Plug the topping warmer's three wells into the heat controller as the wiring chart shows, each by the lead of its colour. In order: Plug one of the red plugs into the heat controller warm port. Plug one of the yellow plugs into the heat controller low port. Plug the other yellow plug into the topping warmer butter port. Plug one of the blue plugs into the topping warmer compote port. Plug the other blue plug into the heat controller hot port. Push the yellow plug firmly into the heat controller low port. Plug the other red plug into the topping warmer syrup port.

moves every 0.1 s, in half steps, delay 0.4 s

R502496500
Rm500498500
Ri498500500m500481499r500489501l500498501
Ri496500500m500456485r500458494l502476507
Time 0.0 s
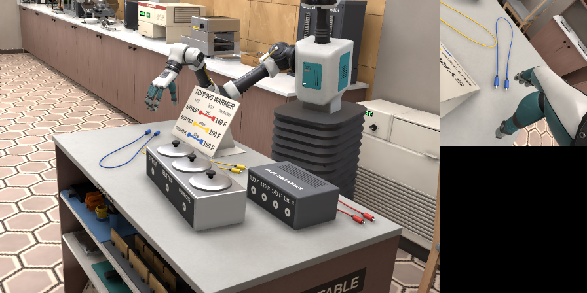C519 R454623730500600500438500422096t515488623i521606624m504606625r487607622l472604602e510629790

Ri495500500m502445462r502437467l506446496
Rm502460457r503450448l507440468
Ri498500500m502483470l505462455
Rl501489465
Rm500499494l500500486
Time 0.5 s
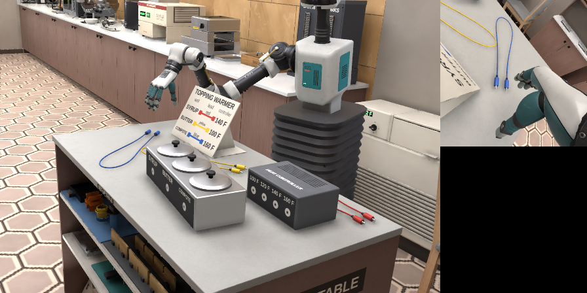C519 R454623730500600500438500422091t515488623i519605624m504583622r487589622l472597606e510628790

Rm500500495r500501495l500501494
R504490502
R504474502e502480502
R504456502498500502500e506460499
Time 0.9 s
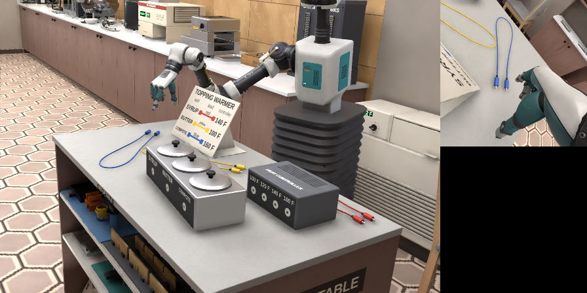C519 R454623730500600500438500422071t515488623i516605624m506543579r490539571l479538566e510628790

R504440502e508446497
R504442502e507446493
R502446500e507446491
R502452498e507450493
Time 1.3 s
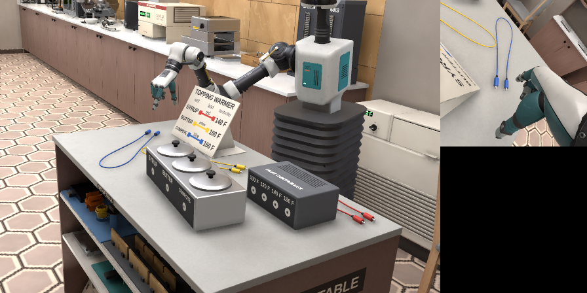C519 R454622730500600500438500422072t515488623i515605624m506543574r490540566l478539560e510627790

R502458500e508454497
R504460500e508456499
R504458500e508454499
R502458500e508454499
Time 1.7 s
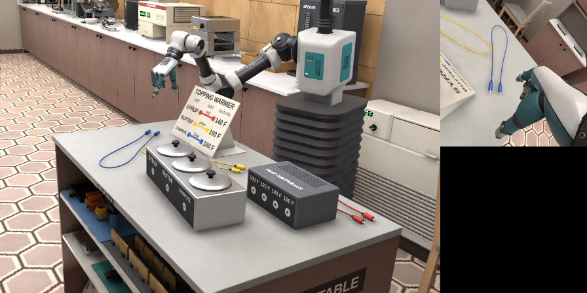C519 R454610730499600499438499422072t515488623i515606624m506543574r490540566l478539560e511616789

R502468500502500500500e508458501
Re508472503
hold
hold
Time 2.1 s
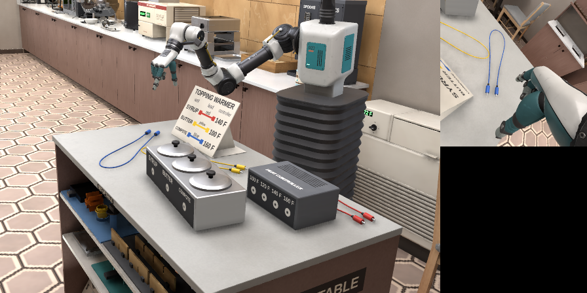C519 R454602730500600499438499422072t515488623i515606624m506543574r490540566l478539560e513607788

hold
hold
hold
R504476500498514502500t500508502i500493502
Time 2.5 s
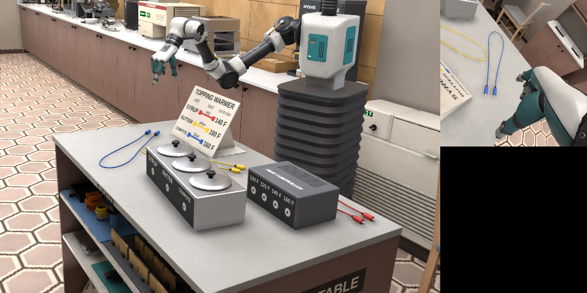C519 R454598730500600500438500422072t515488623i515606624m506543574r490540566l478539560e515601788

R504462500496528502500t500512501i500489501
R506458499494536505500t500512501i500487501
R506466499494536505500t500511500i500488500
R504476500494536505500t500511500i500488500
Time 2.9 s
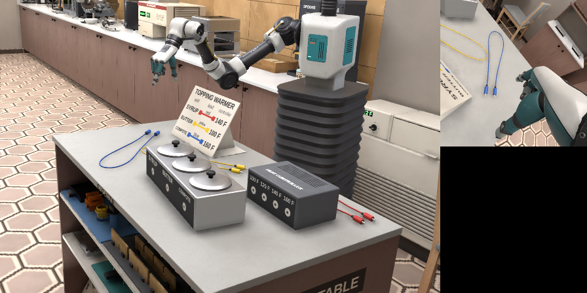C519 R454598730500600500438500422072t515488623i515606624m506543574r490540566l478539560e515601787

R504484502494536505500t500511500i500488500
R510490501492534505500t500511500i500488500
R514490501492534505500t500510500i500488500
R520492498492534505500t500509500i500495500
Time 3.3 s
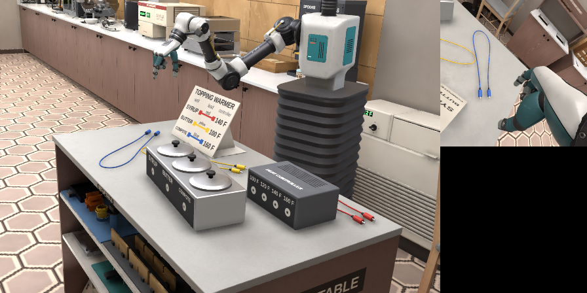C519 R454592730497600497422496437050t515502625i515590625m506543574r490540566l478539560e516601782

R524490496493534507500t500508500i500495500
R530492495493536507500t500507499i500489498m500500499r500500499l500501499
R532492495492536505500t500503500i500497500m500501500r500500499l500501500
R536494494492534505500t501511498i501489498m500500499l501500499
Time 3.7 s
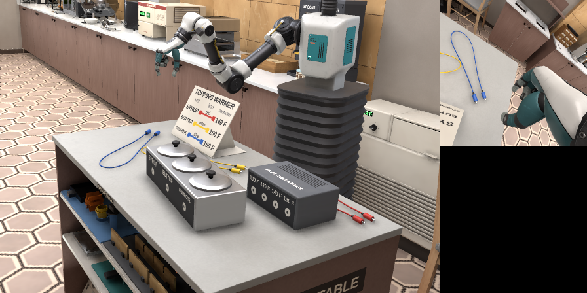C519 R455590730493600493409491459029t515515625i515575626m506543574r490540566l478539560e520604777

R538494496493534507500t499500500i500504501m500500501r500500501l501500500
R542494496493534507500t499498500
R544494494492534505500i499506501
R545496491492534505500
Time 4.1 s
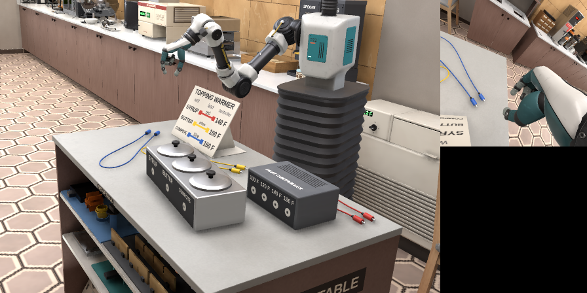C519 R460589729487599489403485483016t515524624i516566625m506543574r490540566l478539559e528607769

R546498493492534505500t500499500
R532496495494522503500
R514496499
hold
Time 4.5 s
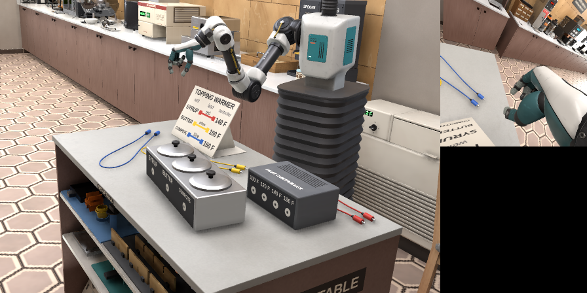C519 R467588728480597488402481508017t515524624i516569626m506543574r490540566l479539559e538610760

hold
hold
hold
hold
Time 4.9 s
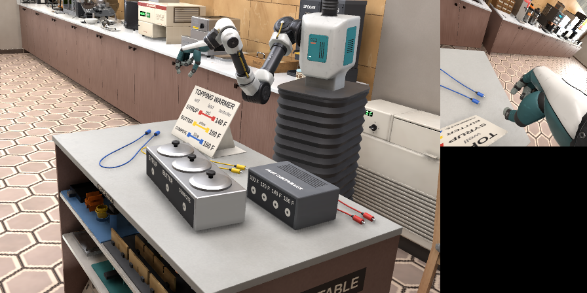C519 R473588726476596487405479524018t515524624i515569626m506543574r490540566l479539559e546610755

R506494499
R506492499
R506494499
hold
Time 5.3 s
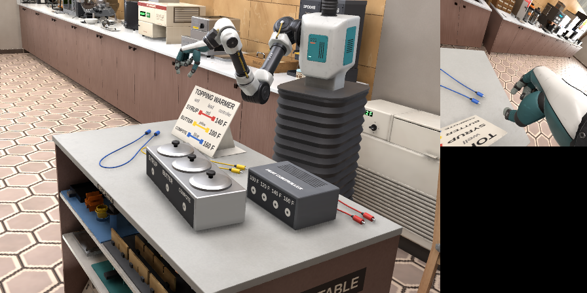C519 R473589726476596487405480524018t515524624i515569626m506543574r490540566l479539559e546610755

hold
hold
B502501503
B508502512
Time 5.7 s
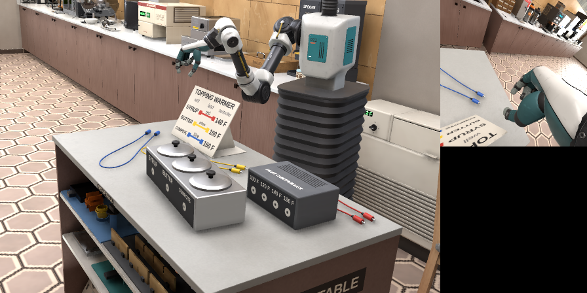C519 R473588726476596487405480524018t515524624i515569626m506543574r490540566l479539559e546610754

B517504524
B525507537
B532509547
B539512556
B543513562
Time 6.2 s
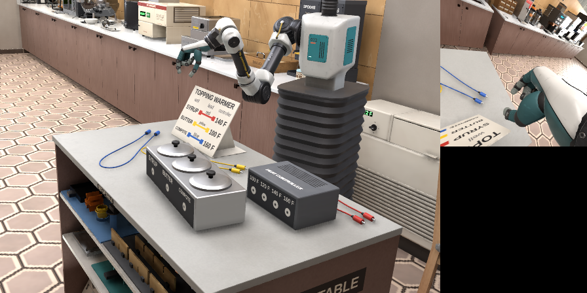C519 R474588722476596486405480522018t515524624i515569626m506543574r490540566l479539559e546610752

B546514567
B546514569
B546515568
B544514565
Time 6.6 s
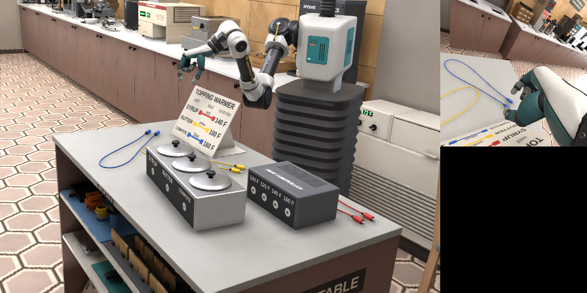C519 R478588688479596483402480508018t515524624i515569626m506543574r490540566l479539559e546610731

B540512559
B536511552
B530509543
B522506532
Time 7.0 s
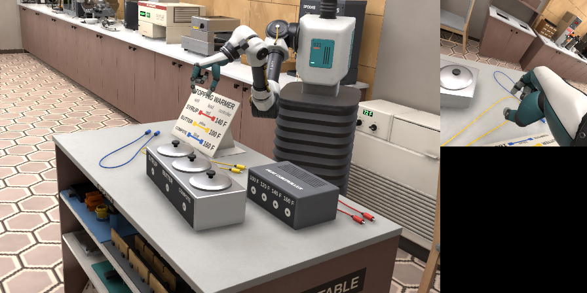C519 R492588643482596480403480489018t515524624i515569626m506543574r490540566l479539559e550610698

B513503519
hold
hold
hold
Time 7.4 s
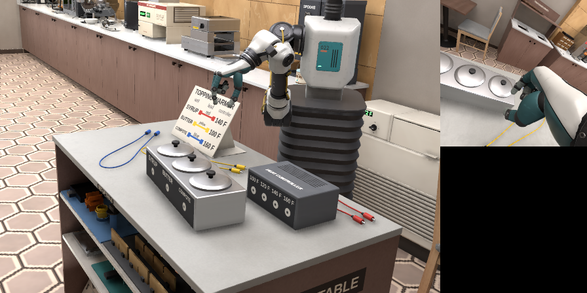C519 R508588612485596478405480476018t515524624i515569626m506543574r490540566l479539559e558610674

hold
hold
hold
hold
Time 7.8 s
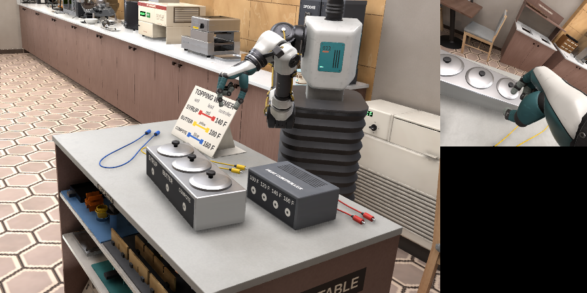C519 R510588609486596477406480474018t515524624i515569626m506543574r490540566l479539559e560610669

hold
hold
B503501504
B510503515
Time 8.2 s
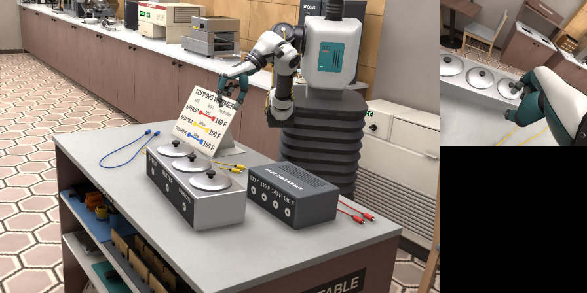C519 R510588608486596477406480474018t515524624i515569626m506543574r490540566l479539559e560610669

R504498498 B519505528
B528507540
B536510551
B541512558
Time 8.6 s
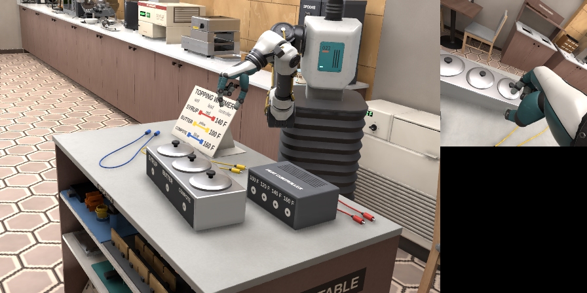C519 R511588608486596477406480473018t515524624i515569626m506543574r490540566l479539559e560610669

B544513563
B545513565
B543513563
B539512557
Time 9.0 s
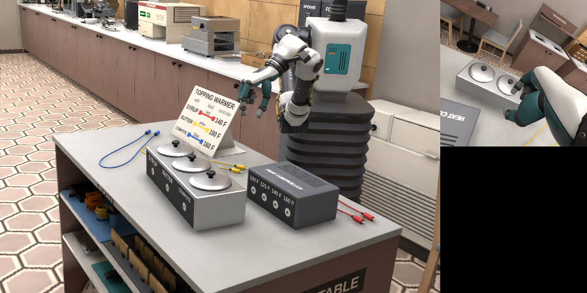C519 R529588583489596475410480461018t515524624i515569626m506543574r490540566l479539559e568610653

B534510549
B527507539
B518505527
B509502514
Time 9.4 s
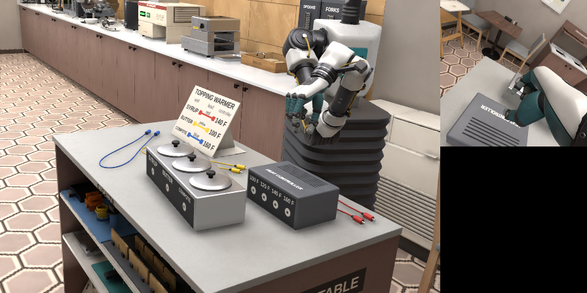C519 R560588552493596474418480446018t515524624i515569626m506543574r490540566l479539559e586610628

hold
hold
hold
hold
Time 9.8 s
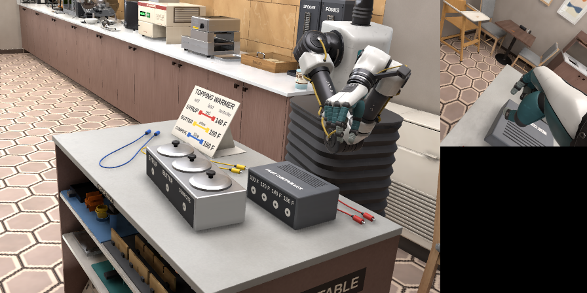C519 R580588537496596473424480438018t515524624i515569626m506543574r490540566l479539559e599610614

hold
hold
hold
hold
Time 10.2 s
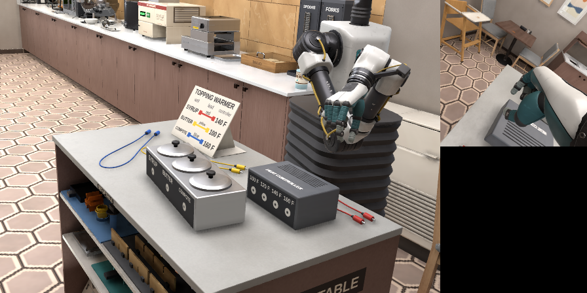C519 R579588538496596473424480438018t515524624i515569626m506543574r490540566l479539559e600610613

R527532509502504496500t501501500i500498500
R552568513505510489500t501511498i501488497m500500498r500500498l500500499
R564588518507512487500t500504500i499497500m500500499r500500499l500500501
R560582518507512487500t501512497i501488497m500500499r500500499l500500499
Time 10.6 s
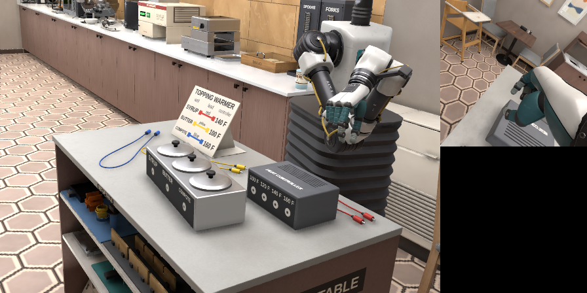C519 R580588537496596473424480438018t515524624i515569626m506543574r490540566l479539559e600610613

R550580517507512485500t500497501i500503501m500500501r500500501l500500501
R538572514507512485500i500504501
R527572511507512487500t499494502i499507502
R521566508507510489500
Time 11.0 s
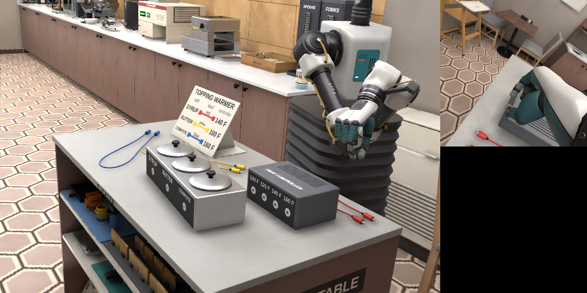C519 R589602540501597477420487442008t515530623i515563625m506543573r490540565l479539559e606614620

R513562507
R507560507
R501556508
R501538508
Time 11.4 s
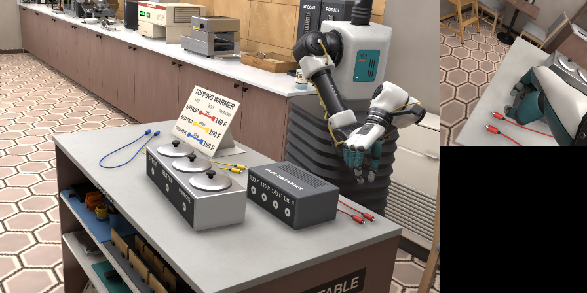C519 R597617542508598481414497449012t515528624i515565626m506543574r490540566l479539560e610618628

R500516504
R500502504500502500500
hold
hold
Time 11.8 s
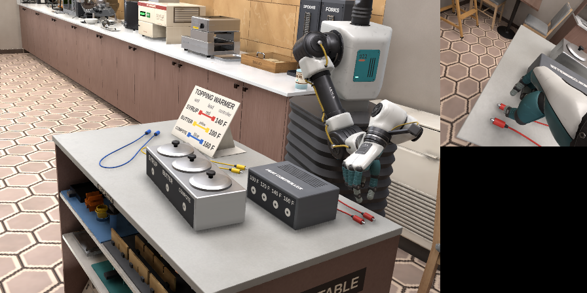C519 R598630543510598482413500450012t515527625i515566626m506543574r490540566l479539560e609622633

hold
hold
hold
R500496502
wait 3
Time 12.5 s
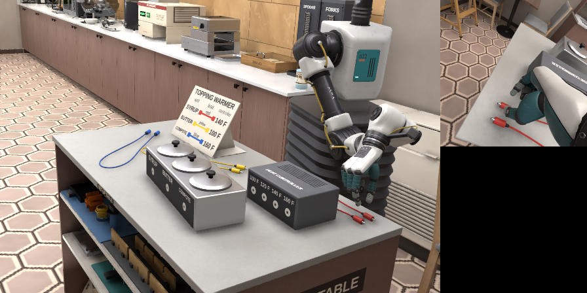C519 R597631543510598482413500451012t515527625i515566626m506543574r490540566l479539560e609623635

R498496502 B500500501
R490496503500502500500 B500500505
R481496506500504500500 B500500510
R471498507500506500500 B500500514
R465498510500506500500 B500500517
R463496510500508500500 B500500519
R461496510500508500500 B500500520
R465496510500508500500 B500500519
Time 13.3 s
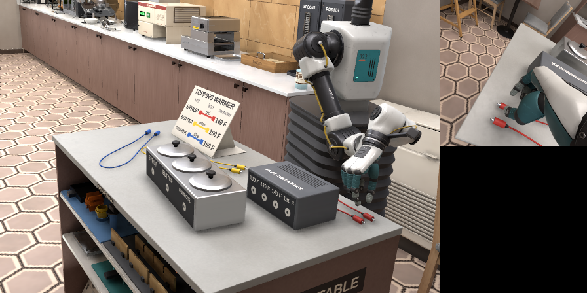C519 R597631543510598482413500451012t515527625i515566626m506543574r490540566l479539560e608623634

R469496509500506500500 B500500516
R479496506500504500500 B500500512
R488496503 B500500507
R496496502498502502500
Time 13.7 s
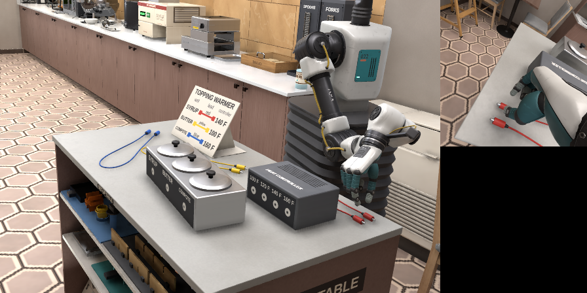C519 R597631543510598482413500450012t515527625i515566626m506543574r490540566l479539560e605625633

hold
R502498504500500500500
hold
hold
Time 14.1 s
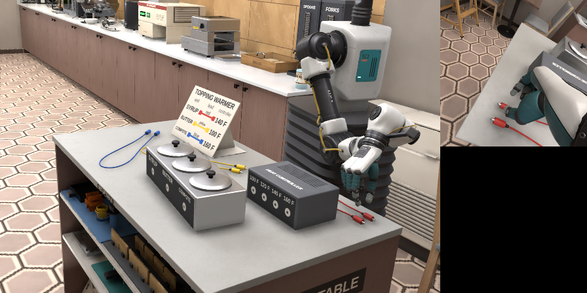C519 R597631543511598482413500450012t515527625i515566626m506543574r490540566l479539560e603626632

R500496502
hold
hold
R499516506
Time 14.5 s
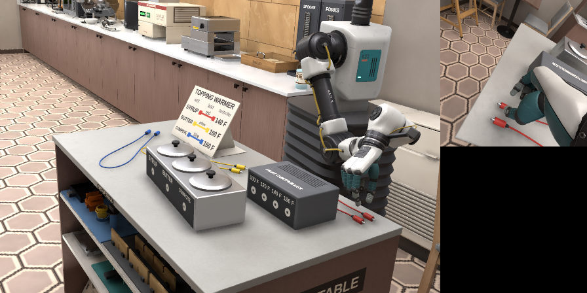C519 R597631543510598482413500450012t515527625i515566626m506543574r490540566l479539560e603626632

R495534509
R495542509
R496534504
R498530504
R500526504
R500522502
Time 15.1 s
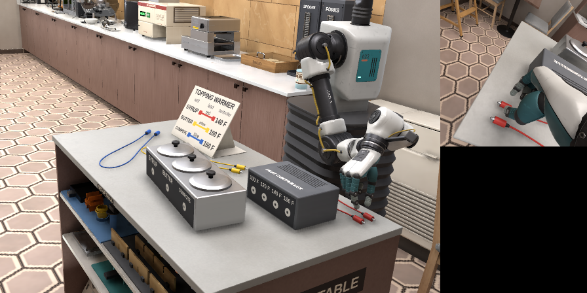C519 R597635544510598482413500450012t515527625i515566626m506543574r490540566l479539560e602627634

R500516502
R500508502
hold
R500498502
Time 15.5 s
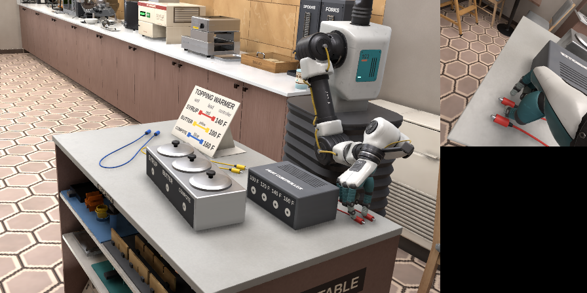C519 R596642544510598482413500450012t515527625i515566626m506543574r490540566l479539560e600629637

hold
hold
Rt500506500i500494500
R500500502
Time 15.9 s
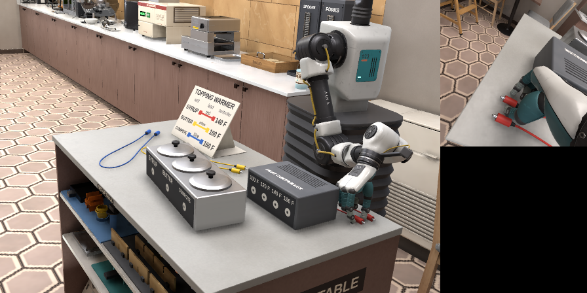C519 R596645544510598482413500450013t515527625i515566626m506543574r490540566l479539560e599630638

Rt500507500i500494500
Rt500507500i501494500
Rt500507499i501494500
R500502502i501498499
Rt500508498i501494498r500500499l500500499
Rt500512496i501490496m500500497r500500497l500500497
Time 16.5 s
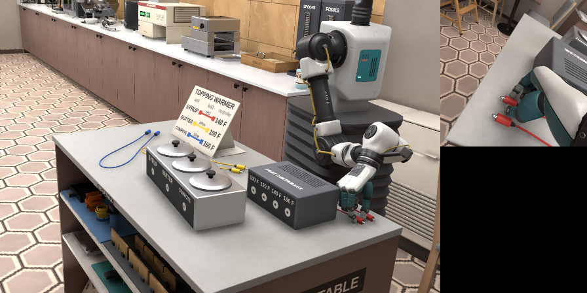C519 R596644544511598482413500450007t515530625i515560626m506543574r490540566l479539560e599630638

Rt501513496i502488496
Rt501513496m500500497r500500497l501500497
Rm500500497r500500497l501501498
Rm500500497r500500497l501501498
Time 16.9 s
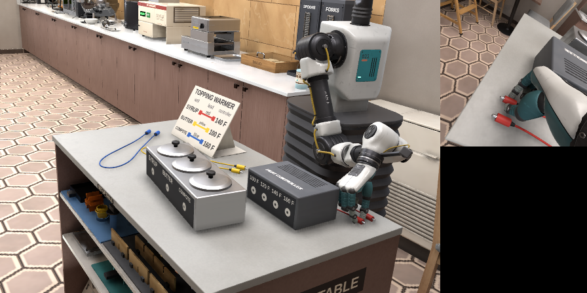C519 R596644544511598482413500450004t515532625i516558626m506543574r490540566l479539560e599630638

Rm500500497r500500497l500500498
hold
Ri501489496m500500497r500500497l500500498
R502494500t502520493i502482493m500500497r500501498l500501498
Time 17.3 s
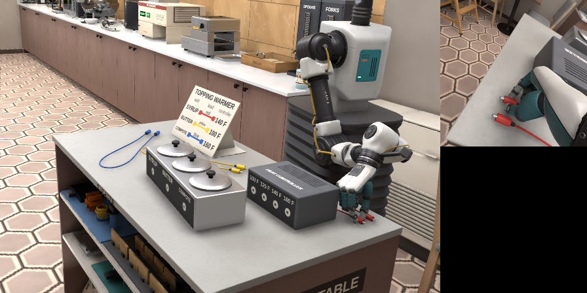C519 R596645544511598482413500450003t515532625i517557626m506544570r490540562l479540556e599630638

R504484498t503529488i504474487
R511472489t503527490i505475489m500501498r499501499l500501499
R522464476t502518494i503483493m500501498r499501499l500501499
R529464465500498500500t502515495i502486495m500501498
